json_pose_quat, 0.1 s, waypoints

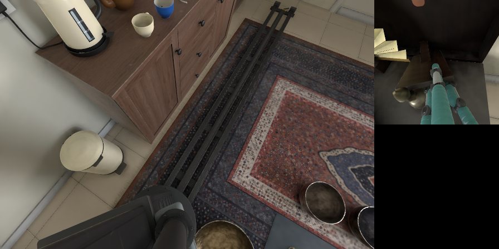R 552 -323 384, 74 -42 -53, -20 -88 42, 20. Base. Camera -139 228 1297, -34 14 -93, 37 93 0
{"arm": {"position": [0.552, -0.323, 0.384], "rotation": [0.240, 0.875, 0.000, 0.420], "gripper": 0.020}, "base": [0.000, 0.000, 0.000]}

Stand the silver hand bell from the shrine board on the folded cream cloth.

{"arm": {"position": [0.546, -0.330, 0.389], "rotation": [0.232, 0.884, 0.000, 0.406], "gripper": 0.000}}
